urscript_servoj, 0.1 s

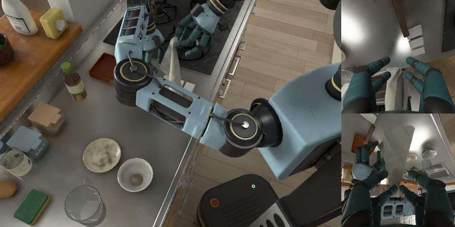R joints 114 1 -90 80 120 -52 -99, 411 231 329, 3 68 -73, -100 5 0, 40, tips 19 -28 131, 19 28 131, -19 8 131, -19 -8 131. L joints 102 47 -101 75 -68 101 -40, 498 282 177, -28 -11 -95, 37 -93 0, 31, tips 19 24 131, 19 -24 131, -19 -24 131, -19 24 131. Torso joints 708. Camera -155 494 895, 51 -21 -83, -37 -93 0
servoj([1.9916, 0.0186, -1.5750, 1.3959, 2.0933, -0.9050, -1.7311]) # right
rq_move(165) # right
set_thumb([0.019, -0.028, 0.131]) # right
set_index([0.019, 0.028, 0.131]) # right
set_middle([-0.019, 0.008, 0.131]) # right
set_ring([-0.019, -0.008, 0.131]) # right
servoj([1.7851, 0.8212, -1.7687, 1.3051, -1.1871, 1.7714, -0.6986]) # left
rq_move(184) # left
set_thumb([0.019, 0.024, 0.131]) # left
set_index([0.019, -0.024, 0.131]) # left
set_middle([-0.019, -0.024, 0.131]) # left
set_ring([-0.019, 0.024, 0.131]) # left
set_torso([0.708])

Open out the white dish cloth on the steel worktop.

set_index([0.019, 0.028, 0.132]) # right
set_middle([-0.019, 0.007, 0.130]) # right
set_ring([-0.019, -0.007, 0.130]) # right
servoj([1.7874, 0.8428, -1.7662, 1.3470, -1.1811, 1.7691, -0.6759]) # left
rq_move(183) # left
